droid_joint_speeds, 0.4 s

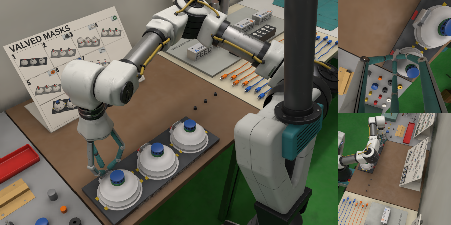R joints 123 -12 -87 100 107 -87 -68, 411 278 58, 0 0 -100, -100 0 0, 12, tips 0 -13 199, 11 6 199, -11 6 199. Torso joints 161. Base. Camera -76 516 719, 53 -53 -67, -71 -71 0

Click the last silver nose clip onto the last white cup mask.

[0.05, -0.01, 0.09, -0.01, 0.06, -0.07, 0.02, 0.93, 0.000, 0.000, 0.000, 0.000, 0.000, 0.000, 0.000, 0.000, 0.000, 0.000, 0.000, 0.000, 0.000]
